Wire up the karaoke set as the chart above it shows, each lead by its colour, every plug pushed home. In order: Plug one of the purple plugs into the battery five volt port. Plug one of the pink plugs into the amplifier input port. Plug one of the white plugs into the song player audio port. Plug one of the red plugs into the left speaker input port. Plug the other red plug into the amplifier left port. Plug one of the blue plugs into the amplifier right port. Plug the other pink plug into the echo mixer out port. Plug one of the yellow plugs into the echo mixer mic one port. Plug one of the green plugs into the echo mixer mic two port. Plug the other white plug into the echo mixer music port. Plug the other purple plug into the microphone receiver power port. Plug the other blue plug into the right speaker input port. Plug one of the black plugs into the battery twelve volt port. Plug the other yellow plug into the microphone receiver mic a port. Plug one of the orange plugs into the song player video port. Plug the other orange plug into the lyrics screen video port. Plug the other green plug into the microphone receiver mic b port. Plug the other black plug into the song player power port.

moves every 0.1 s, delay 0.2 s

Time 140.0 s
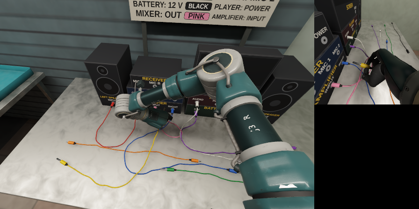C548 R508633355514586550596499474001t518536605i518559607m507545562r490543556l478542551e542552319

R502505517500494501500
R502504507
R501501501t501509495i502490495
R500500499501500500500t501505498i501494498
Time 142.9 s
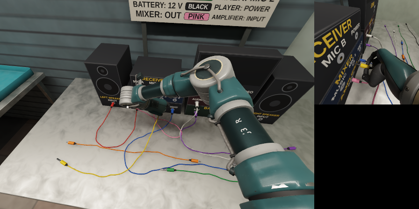C548 R508637370511585551598500480002t518535606i520559607m507545562r490543556l478542551e539555319

R499499504
R500499504
R501499504t501510495i500490495
R501499505501500500500t502512495i501489494
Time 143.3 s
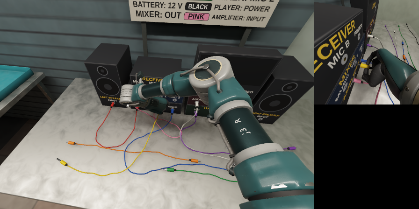C548 R508637372511585551598500480002t518535606i520559607m507545562r490543556l478542551e539556319

R500499506t502514493i502487493
R500499506t503515492i503486492
R500499505t503516491i503484491
R501499507t504517490i504483490
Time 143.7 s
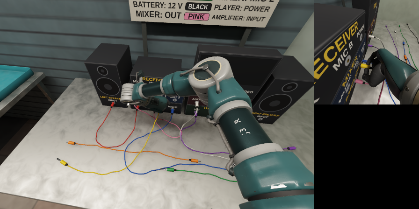C548 R508636374511585551598500479001t517536606i518559607m507545562r490543556l478542551e538556319

R501499508
R501499508e500506500
R501499509e500507500
R501499509e501509500
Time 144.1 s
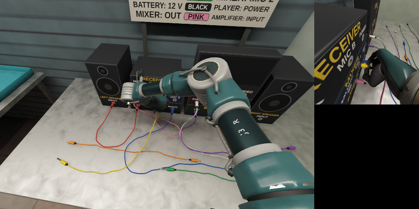C548 R508637376511585552598500480001t516537605i518559607m507545562r490543556l478542551e538557320

R501499508
R501499509
hold
R501499507
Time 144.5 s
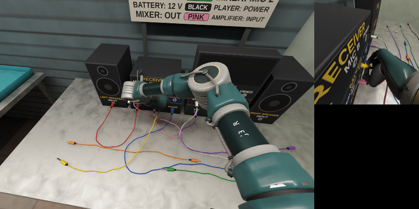C548 R508637378511585551598500479001t516537605i518559607m507545562r490543556l478542551e538560319

hold
hold
R501499504t503512494i503488493
R500499502t501503499i501496499
R500499502t500499500i499500500
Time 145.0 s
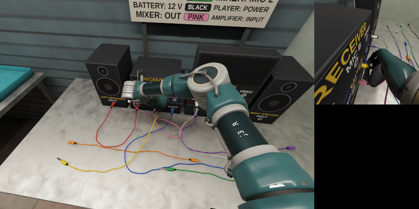C548 R508637379511585552598500480000t516537605i519559607m507545562r490543556l478542551e538560320

R500498501t500498500i498500500
R499495495t500498500i499501499
R498490489t501497501i500502499
R496484481500502500500t500494501i499505499m500499502r500499502l500499501
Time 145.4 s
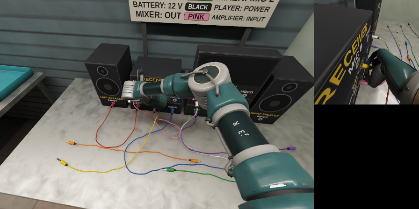C548 R509636378511585552598500479004t515535605i518561608m507545562r490543556l478542551e539559319

R497480474500505500500t501494501i499505500m500498507r500498504l500498504
R502480467499510501500m500499508r500497505l501498506
R510483462499514503500m500499507r500499506l500500504
R527491463499515506500t501499500m500500505l500500502
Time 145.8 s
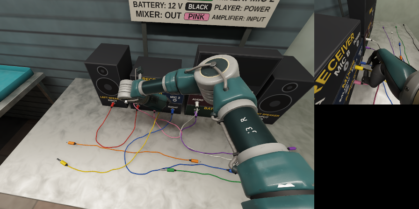C548 R508628367514585551596501472012t516528606i517566607m507543569r490541560l478540554e543553319

R544498466498514509500r500500504l500500502e551485495
R556503469498513511500r500500502e560485490
R559506470498512512500m500500501r500500502e567490483
R559508469498512512500r500500501l501500501e572497475
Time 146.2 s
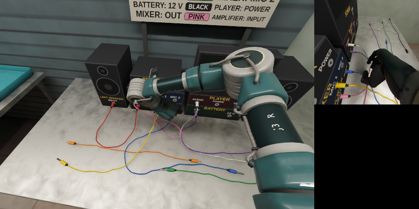C548 R525627353513588547588512453013t517527606i517567607m507543573r490540565l478540558e563548317

R557507469498511512500
R556507470498511511500l500500501e568508461
R556507472498511509500l500499501
R557506471499512507500
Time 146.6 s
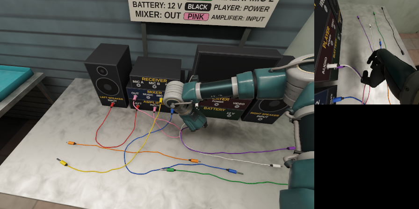C548 R550630340504590543575526439013t517527606i517567607m507543574r490540566l479540559e593548303

R557505470499512505500
R555504470499512503500
R554505471500512501500
R554506472500512500500
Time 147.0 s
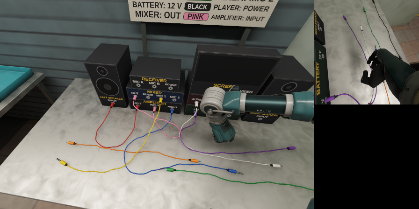C548 R574632328504591541561531427013t517527606i517567607m507543574r490540566l478539559e614551282

R554506473500512499500
R555506473500513499500
R556506472499513499500
R555504471498513498500
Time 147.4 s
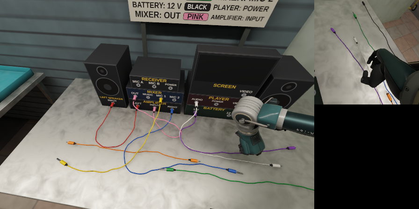C548 R599635316511591540546531417013t517527606i517567607m507543574r490540566l478539559e625554259

R553503471498512496500
R552505472496513494500
R552508474495513492500
R553508474493513491500
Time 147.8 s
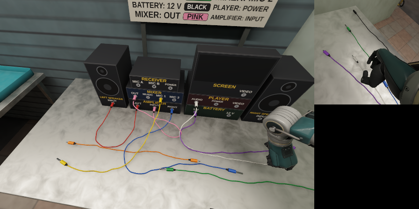C548 R623638304522592533531526408013t517527606i517567607m507543574r490540566l478539559e628557242

R554506474492513491500
R554505474492514491500
R553504474493514490500
R550506475493513490500
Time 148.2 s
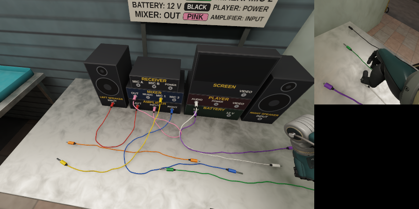C548 R647641292539591517514512402013t517527606i517567607m507543574r490540566l478539559e628557239

R546510477493513492500
R536516482494513493500
R525519489496512495500
R512519494498509497500
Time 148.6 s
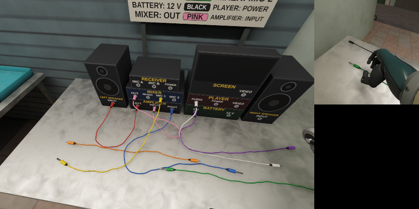C548 R668646282551586499495502400013t517527606i517567607m507543574r490540566l478539559e628558245

R503515497500506499500
R499508499500503500500
hold
hold
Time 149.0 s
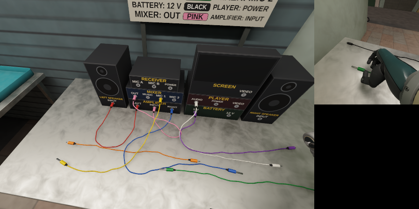C548 R672653280553585492485500401013t517527606i517567607m507543574r490540566l478539559e626560253

hold
hold
R501504498
R504509497
R506514497
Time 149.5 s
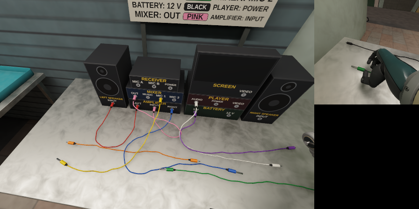C548 R672653281553585492485500401013t517527606i517567607m507543574r490540566l478539559e626560254

R507517496
R505517497
R502514497
R500509498
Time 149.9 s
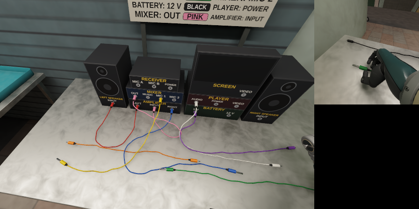C548 R675660279553585492485500401013t517527606i517567607m507543574r490540566l478539559e624564259

R499505498
hold
Rt500500501
Ri500500501m499501501
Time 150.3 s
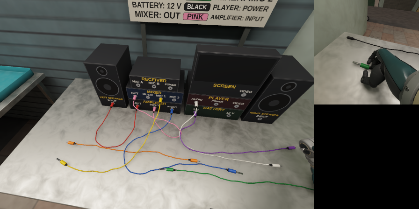C548 R675663279553585492485500401013t517527606i517566607m507543574r490540566l478539559e624565260

hold
R500501499
R500501499
hold
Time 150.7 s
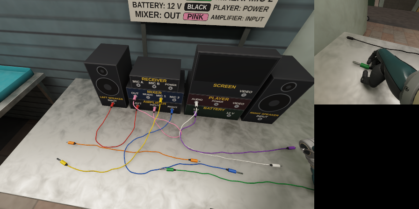C548 R675663279552585492485500401013t518527606i518566607m506544574r490540566l478539559e624565260

Rt500502501i500498501
Rt500505500i500495500
hold
Ri500495500
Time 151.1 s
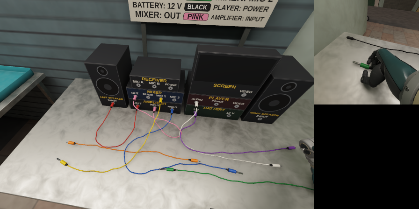C548 R676663279552585492485500401010t518529607i518565608m506544574r490540566l478539559e624565261

Ri500495500
Rt499501500
Rt499502500i500495500
Rt499499500i500499500
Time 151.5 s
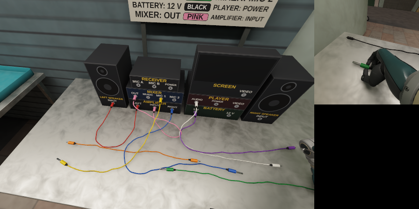C548 R676663279552585492485500401004t518533606i518560607m506544574r490540566l478539559e624565261

R499500499t500504498i501495498m500500499r500500499l500500499
R499495499t501510494i502490494m501500497r500500497l501500497
R498488499500499499500t502514492i503487492
R498477498500496499500t501511495i502490494m500500497r500500497l501501497
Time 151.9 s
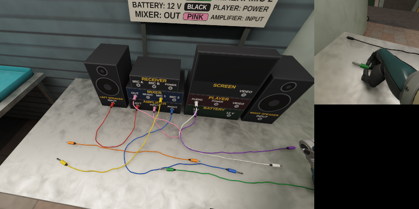C548 R675663279552585492485500401002t518534605i519558607m506544573r490540565l479539558e624565260

R495468499501492500500t500507498i501492497m500500497r500500497
R484466504503488501500t500505498i501494498m500500497l500501498
R470468510505485501500t500507497i501492497m500500497r500500497l500500498
R456475515507484501500t501509495i502491495m500500497l500500498
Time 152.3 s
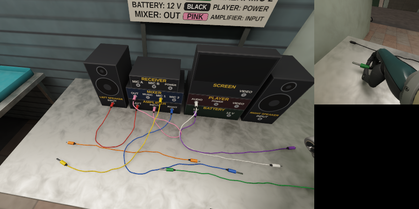C548 R672651280553585499496502400002t518534606i518558607m507544569r490540561l479540555e627559247

R446483519509485501500t501511495i502490494m500500497r500501497l500501498
R442489523510486502500t501512494i502488493m500500497l500501498
R442492525509486502500t502514493i503487492r500501498
R444493524509486502500m500501498l500501499
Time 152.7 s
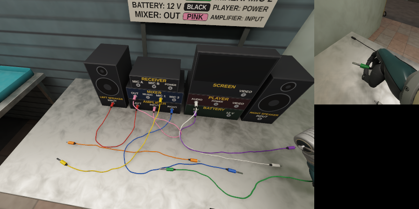C548 R651643289548585522519515403001t518535606i518557607m507544565r490541558l479541552e628556236

R446493523509486502500r499501499
R446494523507486502500
R444496524506486502500t502512494i503488494r500501499
R443496525504487502500t501508496i501492496m500500499r500501499l500500499
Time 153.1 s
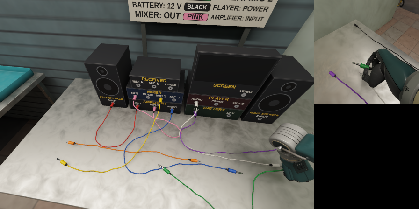C548 R627640301540582542538527411002t518535606i518557607m507545563r490542556l478542551e628557241

R444496526502487501500t501506497i501494497
R444496525501486501500e490504544
R443496524500486501500i501494497
R443495522500486500500
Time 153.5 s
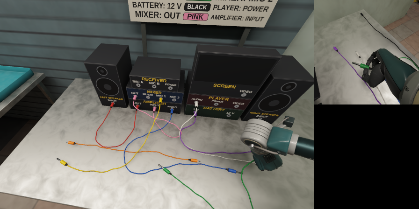C548 R603639312528581552554531422002t518534606i519557608m507545562r490543556l478542550e625559257

R444496521499486499500
R445496525499486498500
R446497528498486497500
R445496529497486496500e461503551
